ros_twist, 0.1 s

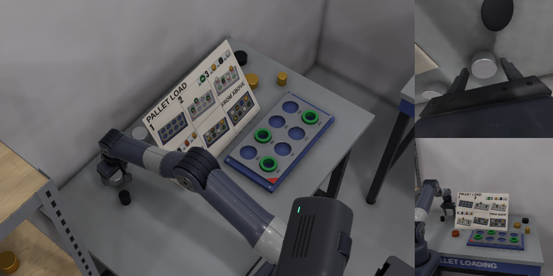R 744 51 30, 21 0 -98, 0 100 0, 76. Base. Camera -172 582 1616, 40 -43 -81, -77 -64 -4

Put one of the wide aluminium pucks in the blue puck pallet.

twist: {linear: {x: 0.000, y: 0.000, z: 0.000}, angular: {x: 0.00, y: 0.00, z: 0.00}}
gripper: {position: 0.040}
cmd_vel: {linear: {x: 0.000, y: 0.000}, angular: {z: 0.00}}
